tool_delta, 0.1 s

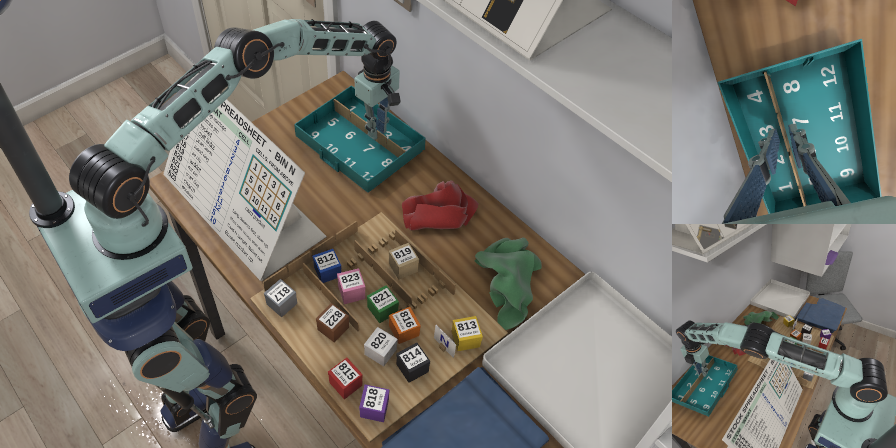R 49 1397 1343, 0 100 0, -74 0 -67, 20. Base. Camera 2251, -3 80 60, 100 4 0

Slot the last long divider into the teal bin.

R500501476
